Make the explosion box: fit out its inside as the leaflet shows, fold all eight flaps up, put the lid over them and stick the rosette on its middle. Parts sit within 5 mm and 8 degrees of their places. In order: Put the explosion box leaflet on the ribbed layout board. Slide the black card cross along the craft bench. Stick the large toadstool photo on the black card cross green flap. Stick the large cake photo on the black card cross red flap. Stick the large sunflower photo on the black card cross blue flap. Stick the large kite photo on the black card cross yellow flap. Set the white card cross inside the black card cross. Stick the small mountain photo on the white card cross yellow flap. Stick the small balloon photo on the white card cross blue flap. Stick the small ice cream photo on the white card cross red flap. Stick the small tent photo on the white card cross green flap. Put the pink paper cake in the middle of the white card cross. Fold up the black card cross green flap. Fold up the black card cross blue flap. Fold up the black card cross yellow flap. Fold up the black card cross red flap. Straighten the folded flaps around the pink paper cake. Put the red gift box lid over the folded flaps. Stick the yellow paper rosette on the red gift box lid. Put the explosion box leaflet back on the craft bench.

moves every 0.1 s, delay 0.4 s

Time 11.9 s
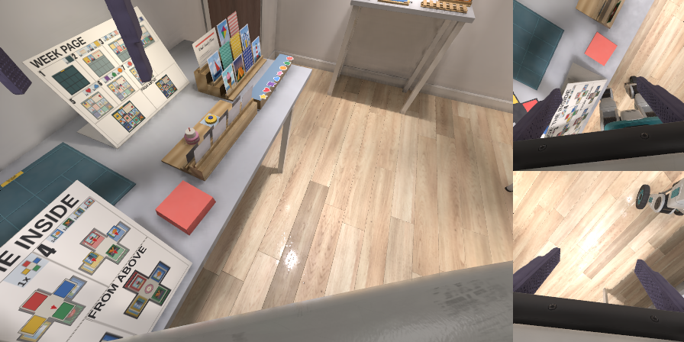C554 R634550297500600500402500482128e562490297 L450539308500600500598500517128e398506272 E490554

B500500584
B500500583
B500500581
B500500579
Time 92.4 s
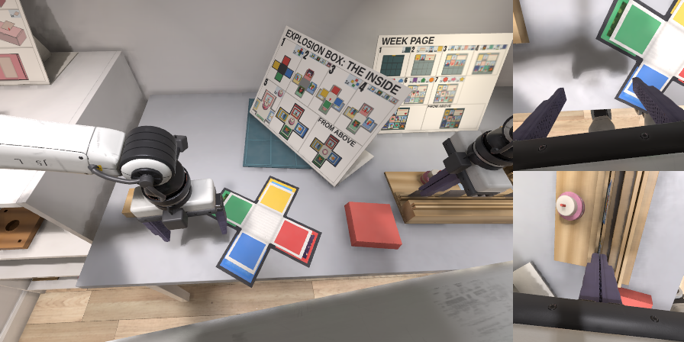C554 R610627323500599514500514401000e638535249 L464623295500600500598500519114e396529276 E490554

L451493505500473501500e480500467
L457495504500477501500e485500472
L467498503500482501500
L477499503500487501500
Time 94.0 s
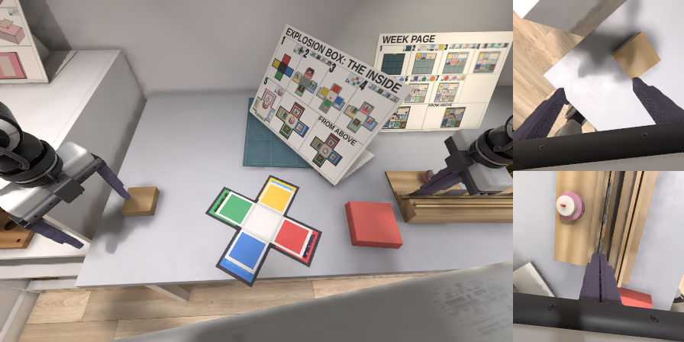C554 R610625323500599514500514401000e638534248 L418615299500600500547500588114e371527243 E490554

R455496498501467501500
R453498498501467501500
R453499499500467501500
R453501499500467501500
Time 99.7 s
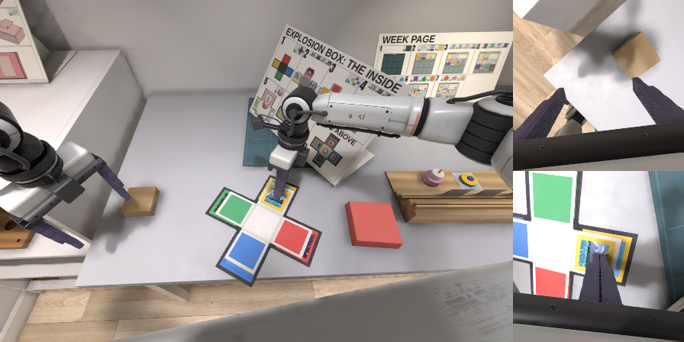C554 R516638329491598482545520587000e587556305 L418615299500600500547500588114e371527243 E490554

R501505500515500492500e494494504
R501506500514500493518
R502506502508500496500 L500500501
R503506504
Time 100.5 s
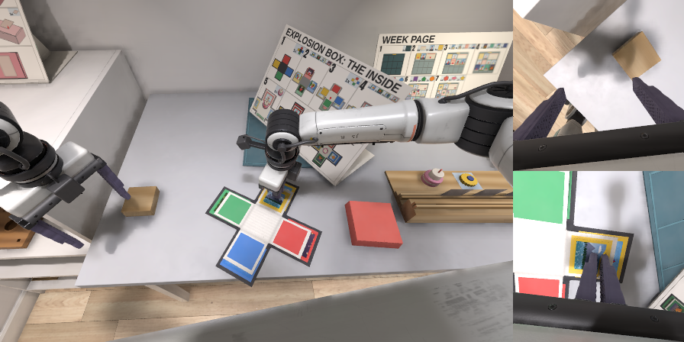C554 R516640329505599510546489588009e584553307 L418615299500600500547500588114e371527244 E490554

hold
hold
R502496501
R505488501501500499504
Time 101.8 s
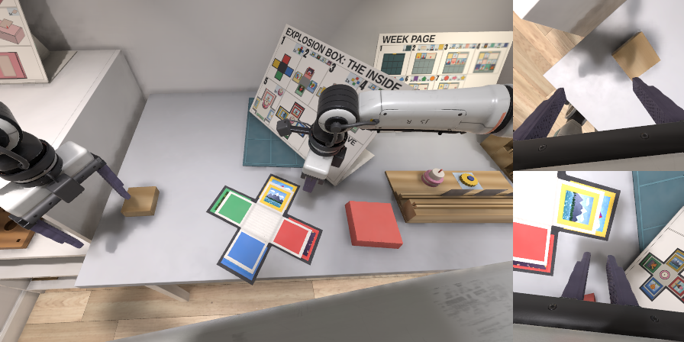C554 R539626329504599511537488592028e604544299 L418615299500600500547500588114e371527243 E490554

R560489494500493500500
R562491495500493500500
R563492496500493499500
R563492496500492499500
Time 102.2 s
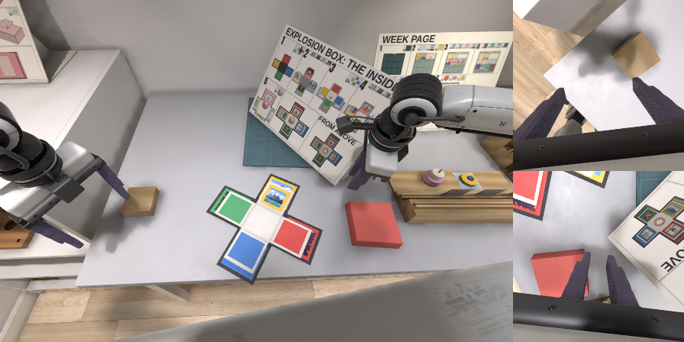C554 R565620327503599512527487595028e624539281 L418615299500600500547500588114e371527243 E490554

R563493495500492499500
R562494495500493499500
R560496495501493499500
R555499496501493499500e502501477 Le500500501
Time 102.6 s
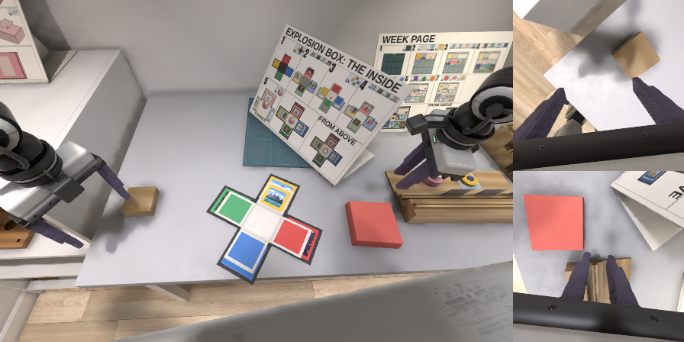C554 R593615325502599513516487598028e635536259 L418615299500600500547500588114e371527243 E490554

R547501496500494499500
R533506498500496499500
R520511499500498499500
R509507501
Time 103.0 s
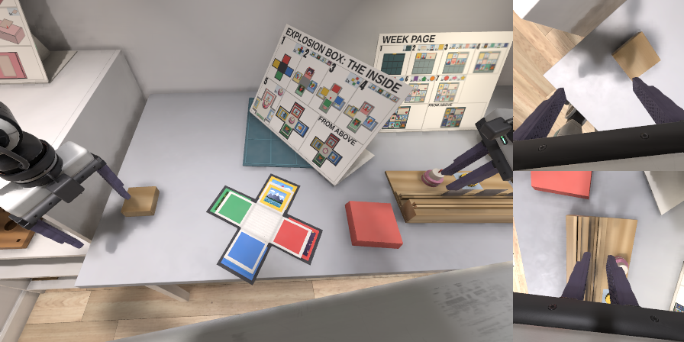C554 R620613322501599514505486599028e639534243 L418615299500600500547500588114e371527243 E490554

R503502501
hold
R500500500500499500500
hold
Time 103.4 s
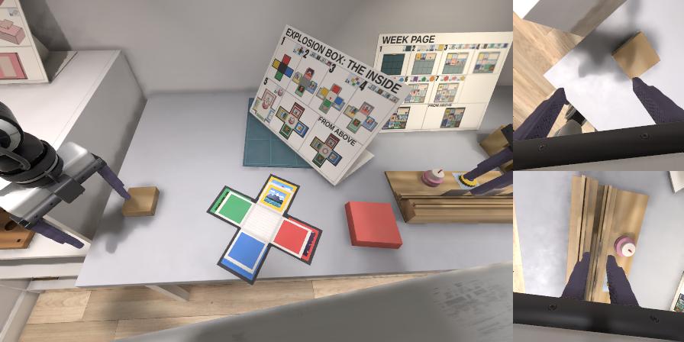C554 R632616322500599514500486599028e639535239 L418615299500600500547500588114e371527243 E490554

hold
R500508501500501500500
R501516503
R501520504
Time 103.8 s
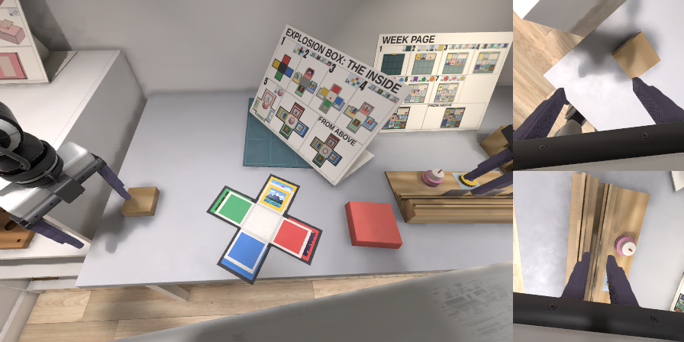C554 R632617322500599514499486599028e639535239 L418615299500600500547500588114e371527243 E490554

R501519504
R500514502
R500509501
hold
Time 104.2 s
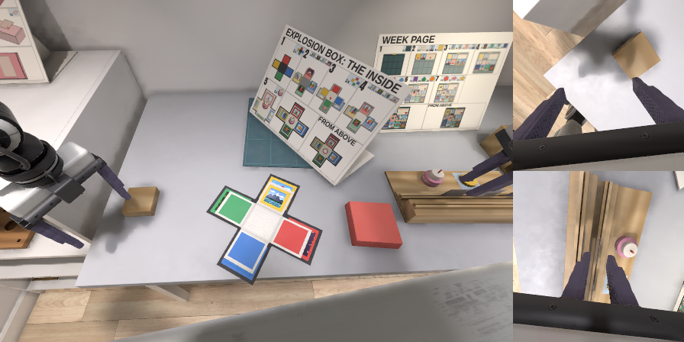C554 R633621323500599514500486599028e639535240 L418615299500600500547500588114e371527243 E490554

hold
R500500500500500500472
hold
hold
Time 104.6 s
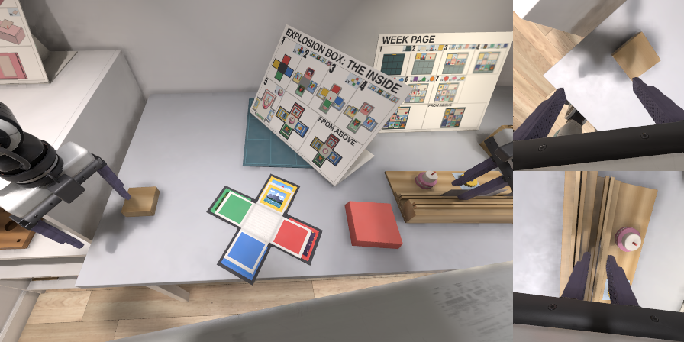C554 R633627324500599514500486599028e638535243 L418615299500600500547500588114e371527243 E490554

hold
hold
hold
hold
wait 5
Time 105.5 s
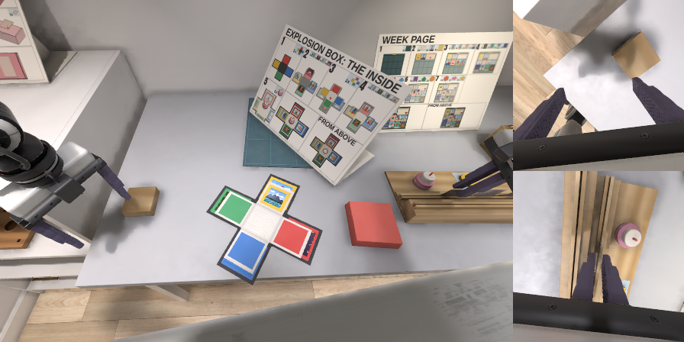C554 R633627324500599514500486599001e638535243 L418615299500600500547500588114e371527243 E490554

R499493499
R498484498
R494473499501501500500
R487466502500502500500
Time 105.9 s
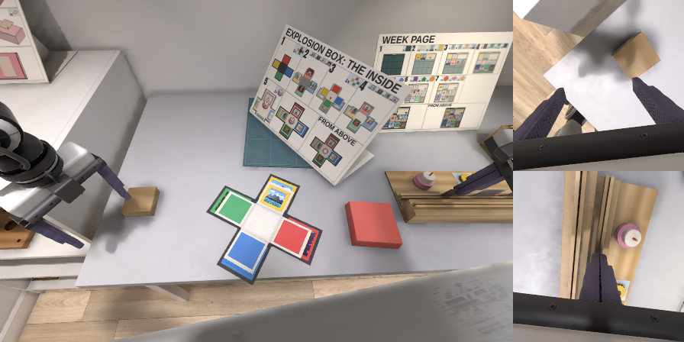C554 R633627324500599514500486599000e638535243 L418615299500600500547500588114e371527243 E490554

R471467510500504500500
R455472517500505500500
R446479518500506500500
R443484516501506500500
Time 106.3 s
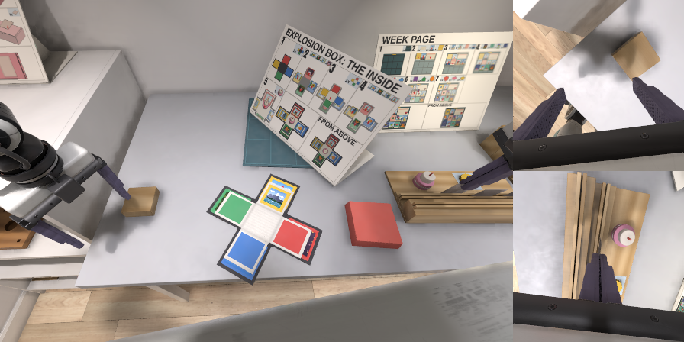C554 R631618323501599515501485599000e639534241 L418615299500600500547500588114e371527243 E490554

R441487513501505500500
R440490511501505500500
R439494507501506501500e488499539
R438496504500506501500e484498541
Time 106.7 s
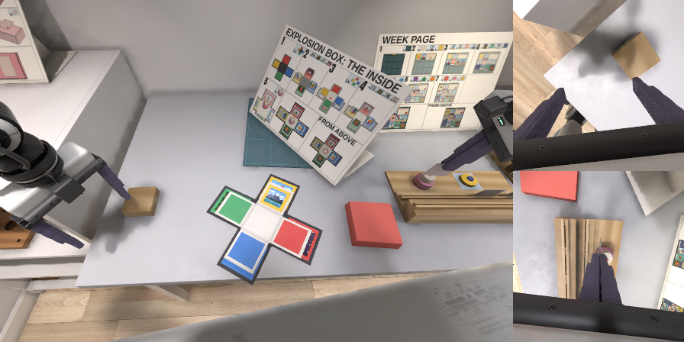C554 R611607330502599515509484598000e638534248 L418615299500600500547500588114e371527243 E490554

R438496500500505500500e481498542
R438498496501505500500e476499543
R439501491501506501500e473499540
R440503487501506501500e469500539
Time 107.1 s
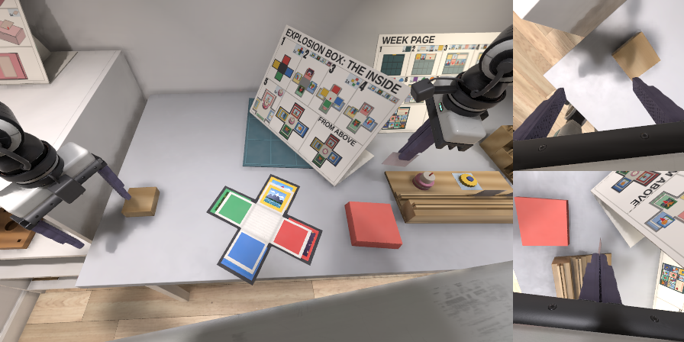C554 R585603334504599517517483597000e633535264 L418616299500600500547500588114e371527243 E490554

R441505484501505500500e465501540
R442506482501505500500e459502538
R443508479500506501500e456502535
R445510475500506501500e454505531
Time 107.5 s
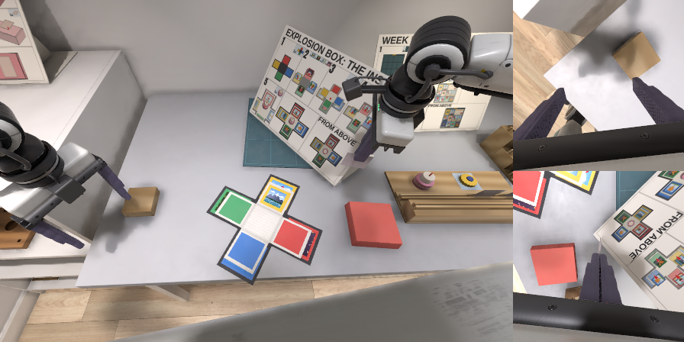C554 R558603331505598517525482595000e623534283 L418616299500600500547500588114e371527243 E490554

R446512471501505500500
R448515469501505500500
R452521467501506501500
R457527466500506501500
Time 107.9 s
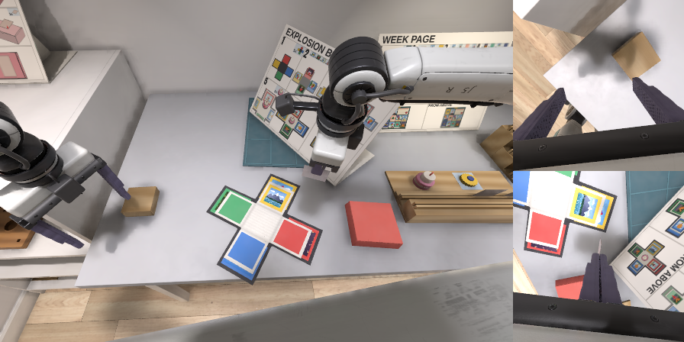C554 R532605322507598518533481593000e605534299 L418615299500600500547500588114e371527243 E490554

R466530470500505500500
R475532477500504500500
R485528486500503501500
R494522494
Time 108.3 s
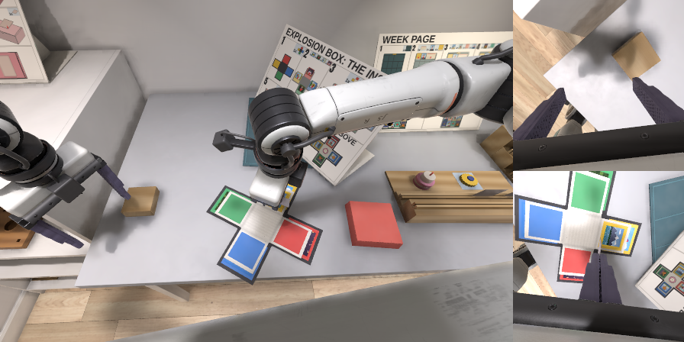C554 R511613308509598519540479589000e581540310 L418615299500600500547500588114e371527243 E490554

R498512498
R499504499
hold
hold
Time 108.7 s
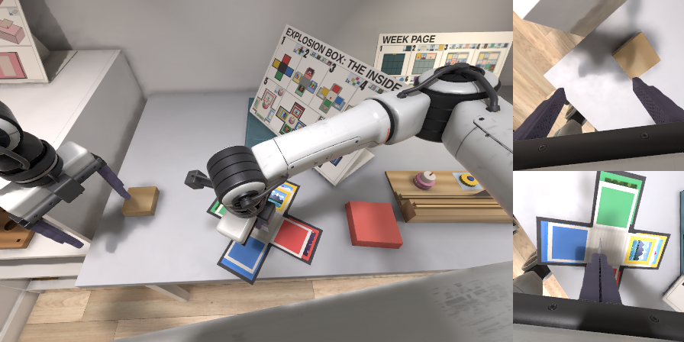C554 R501626300511598518545479587000e565549311 L418615299500600500547500588114e371527243 E490554

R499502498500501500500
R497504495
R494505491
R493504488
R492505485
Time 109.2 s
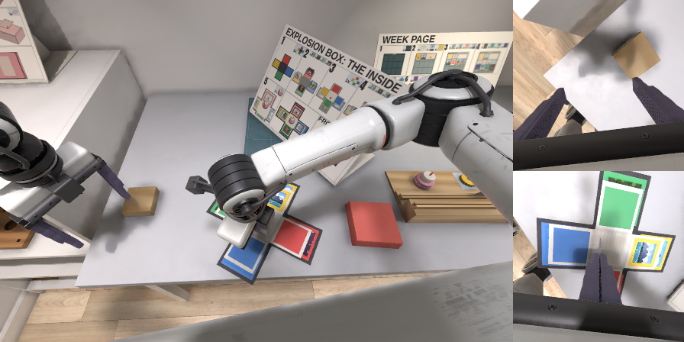C554 R501628299510598518545479587000e565551311 L418615299500600500547500588114e371527243 E490554

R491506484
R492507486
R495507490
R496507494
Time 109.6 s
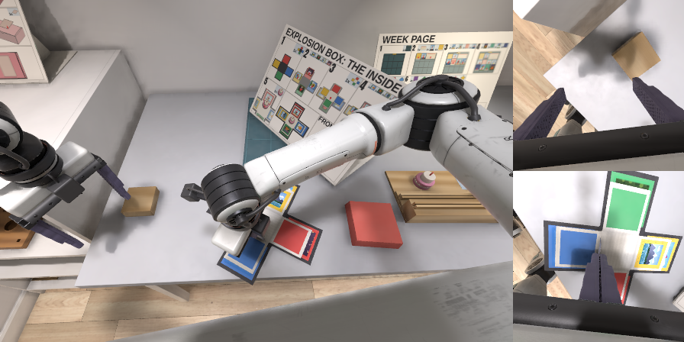C554 R499630296510598518546479586000e561553311 L418615299500600500547500588114e371527243 E490554

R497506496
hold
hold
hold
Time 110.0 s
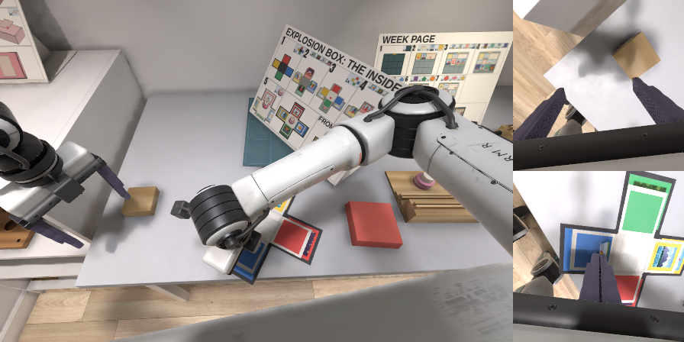C554 R496633290510598518546479586000e556556310 L418615299500600500547500588114e371527243 E490554

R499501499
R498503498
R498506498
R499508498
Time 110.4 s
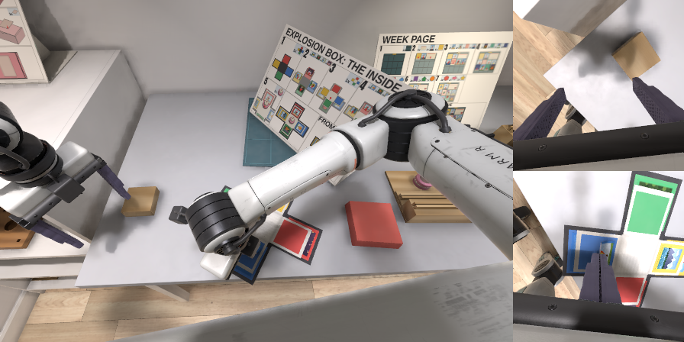C554 R495634289510598518546479586000e555557309 L418615299500600500547500588114e371527243 E490554

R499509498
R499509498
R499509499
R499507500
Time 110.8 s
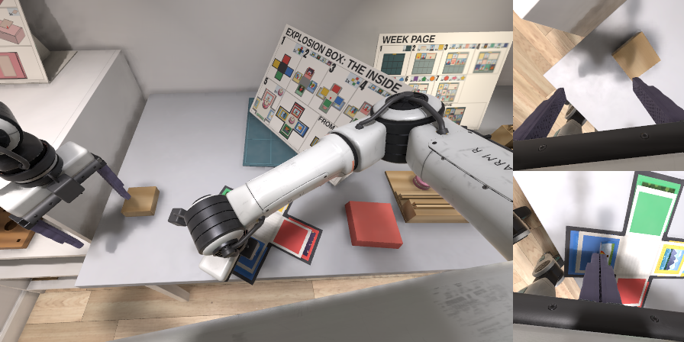C554 R494635288510598518546479586000e554558309 L418615299500600500547500588114e371527243 E490554

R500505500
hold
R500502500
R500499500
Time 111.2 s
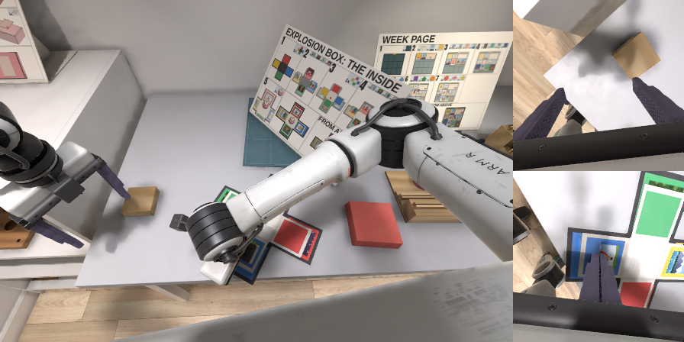C554 R494639288510598518546479586000e553560308 L418615299500600500547500588114e371527243 E490554

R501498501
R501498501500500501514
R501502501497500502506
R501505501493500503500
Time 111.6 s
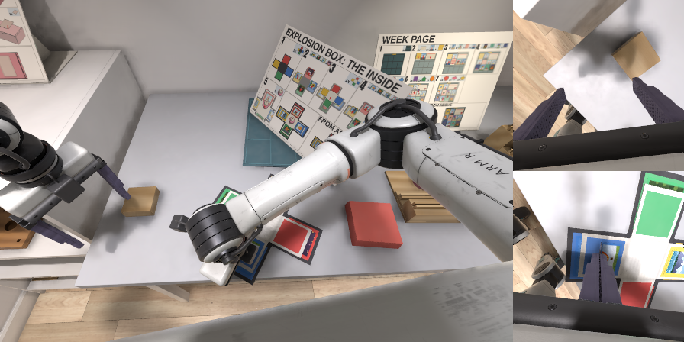C554 R494639288510598518546479586000e553560308 L418615299500600500547500588114e371527243 E490554

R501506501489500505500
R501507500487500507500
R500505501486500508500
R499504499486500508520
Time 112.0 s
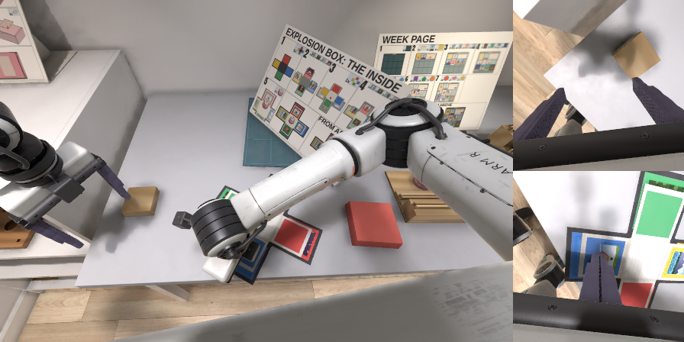C554 R494639288508598515546483587000e555560308 L418615299500600500547500588114e371527243 E490554

R498502498491500505500
R497503496
R497503495
R497503495
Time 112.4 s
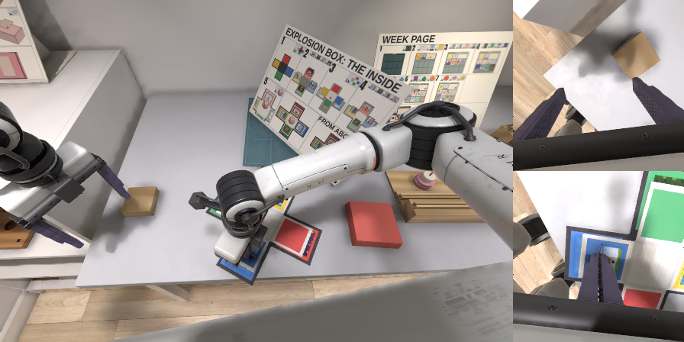C554 R494641288498600496547504588003e566561308 L418615299500600500547500588114e371527243 E490554

hold
R499503497
hold
R500503497
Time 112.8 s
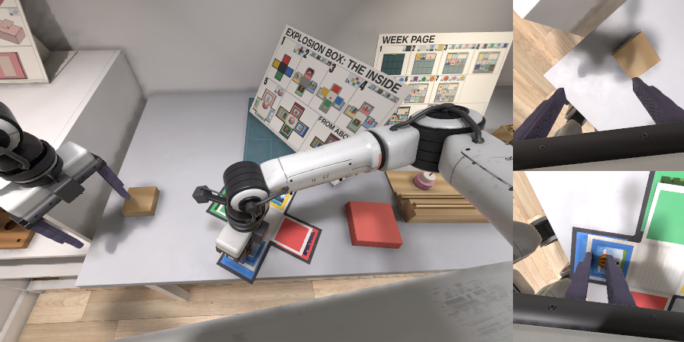C554 R493640287495600491547510588023e570562308 L418615299500600500547500588114e371527244 E490554

hold
hold
R500497497
R503489498499500500504e503491503
R518479504501499500500
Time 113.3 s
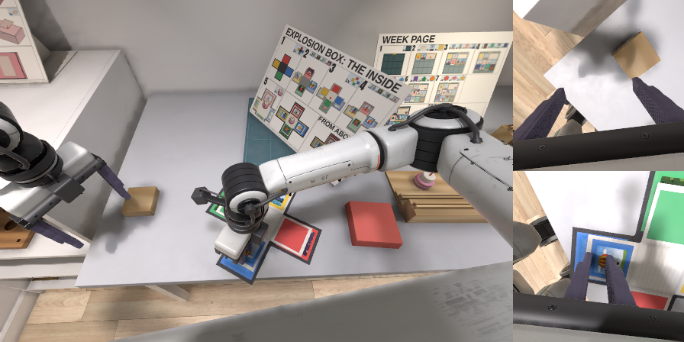C554 R493640287496600492547510588024e569562307 L418615299500600500547500588114e371527243 E490554

R536473508502497499500
R550477511502495499500
R558483512502494499500
R563486512502495498500
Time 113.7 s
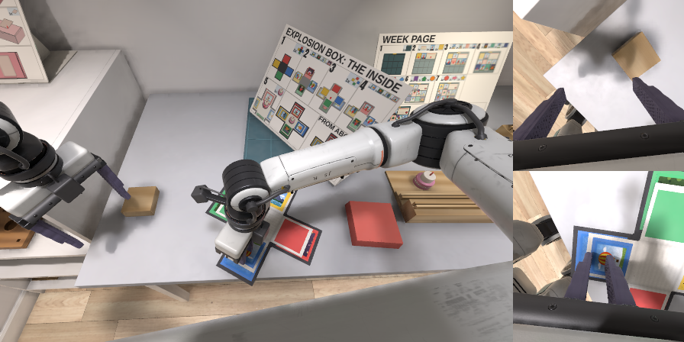C554 R494637286495600491546510588023e570560308 L418615299500600500547500588114e371527243 E490554

R564486512502495498500
R565488512502494498500
R565489513502494498500
R565490514502494498500e551480450
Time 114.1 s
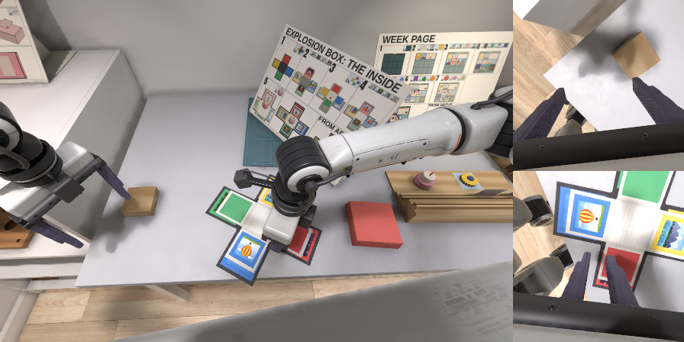C554 R517628291497600495540506591028e590551305 L418615299500600500547500588114e371527243 E490554

R565491515502495498500
R564492515503495498500
R563492515503494498500
R564491514503494498500
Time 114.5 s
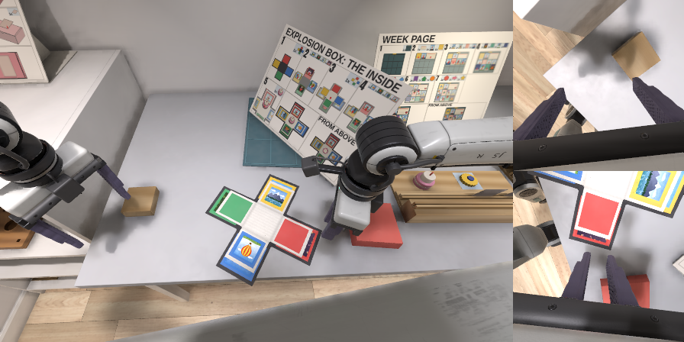C554 R545622297498600498533502595028e616543289 L418615299500600500547500588114e371527243 E490554

R565491513502495498500
R563491513502495498500
R560492513503494499500
R561493514503494499500e505498468
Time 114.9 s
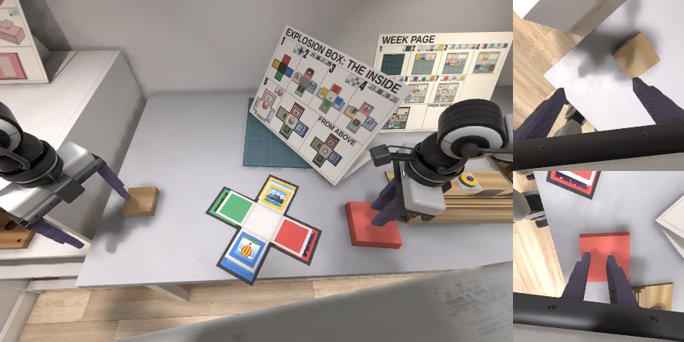C554 R573619303500600502525498597028e633537264 L418615299500600500547500588114e371527243 E490554

R564495515503495499500e502500477
R563496515503495499500e501501483
R563496515503494498500e500500491
R563498515503494498500e500500496
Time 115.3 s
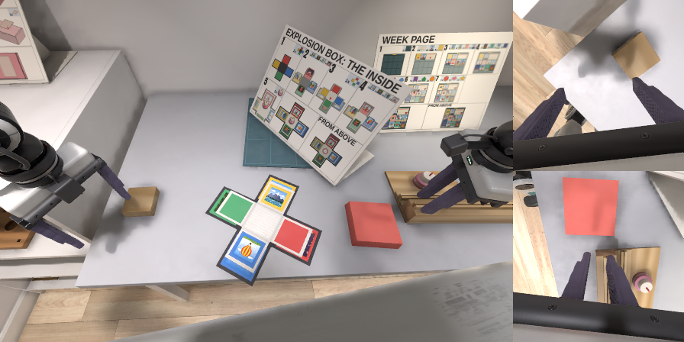C554 R600615309500600506517494598028e638534244 L418615299500600500547500588114e371527243 E490554

R562499514503495499500e500500501
R556502513503495499500e501501506
R547504512503495499500e500501509
R533508509e500501510
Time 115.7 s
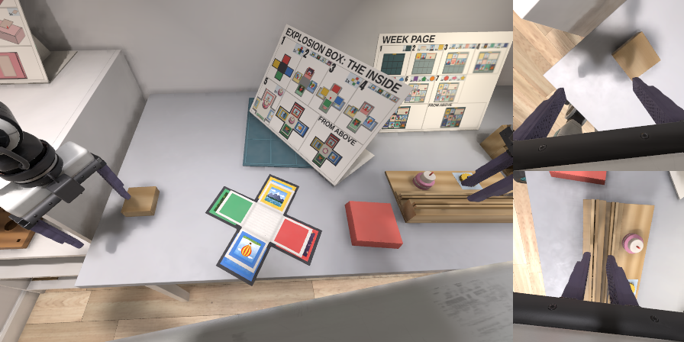C554 R628613316501599510508490599028e639534236 L418615299500600500547500588114e371527243 E490554

R521510506501498499500e500501509
R510507504e500500505
Re500500501
hold
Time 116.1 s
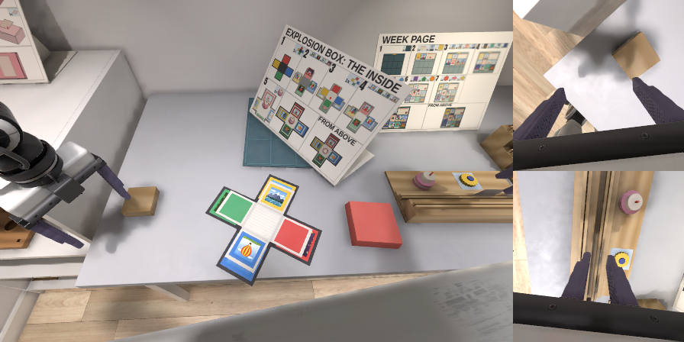C554 R651614321499599514502486599028e639534238 L418615299500600500547500588114e371527243 E490554

hold
R500508501
R501516502
R501520502
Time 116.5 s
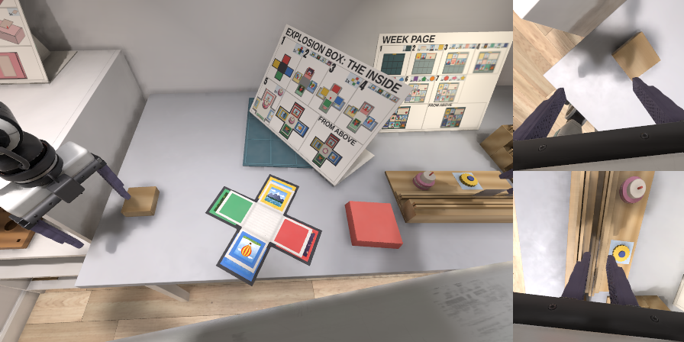C554 R654616322500599515500485599028e639534241 L418615299500600500547500588114e371527243 E490554

R500518502
R500514501
R500509501
R500505501
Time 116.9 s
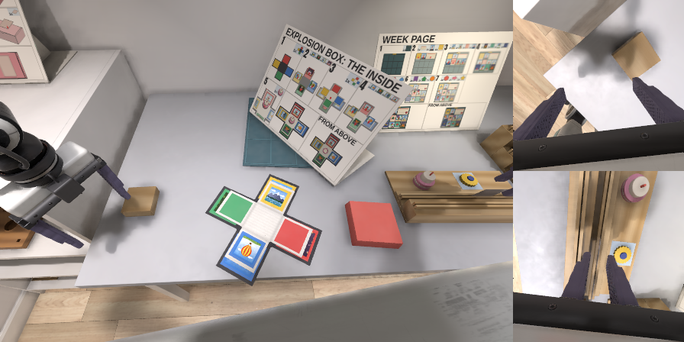C554 R655621323500599514500486599028e639535242 L418615299500600500547500588114e371527243 E490554

hold
hold
R500499500500499500472
hold
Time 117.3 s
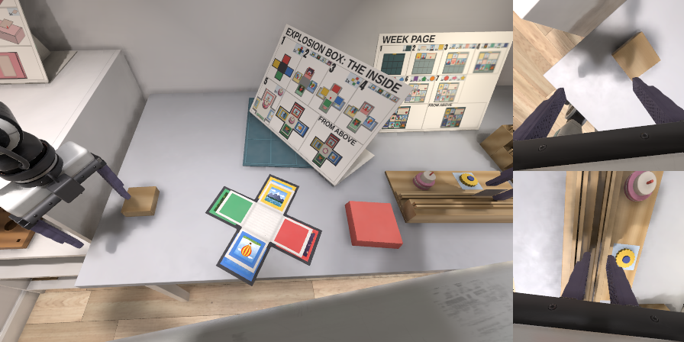C554 R655626323500599515500485599028e638535244 L418615299500600500547500588114e371527243 E490554

hold
hold
hold
hold
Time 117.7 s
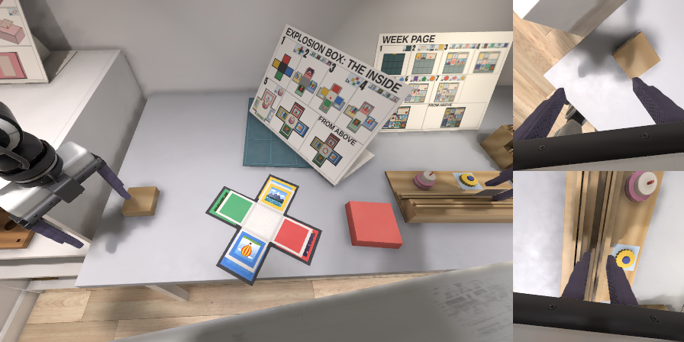C554 R655626323500599514499486599028e638535244 L418615299500600500547500588114e371527243 E490554

hold
hold
R500493499
R499485498
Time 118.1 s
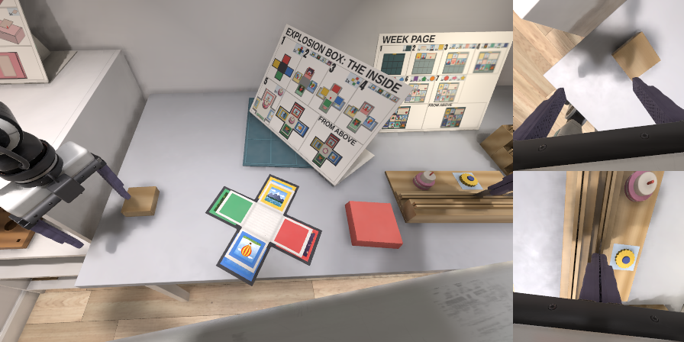C554 R655626323500599515499485599000e638535244 L418615299500600500547500588114e371527243 E490554

R493474496500497500500
R484467494500493500500
R464471493501487500500e502500480
R446480493501483500500e501501483
R437489492501481500500e500500489
